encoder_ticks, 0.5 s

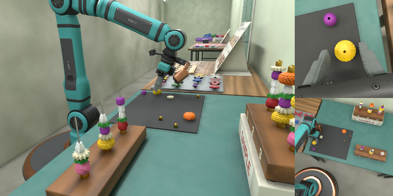R joints 9 -5 119 0 88 0, 486 -70 44, -37 6 -93, 16 99 0, 50. Camera 583 -982 301, -15 93 -32, 99 15 -4
2154,1991,3404,2046,3047,2045,50

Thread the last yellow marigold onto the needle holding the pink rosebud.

2154,2000,3420,2046,3023,2045,43
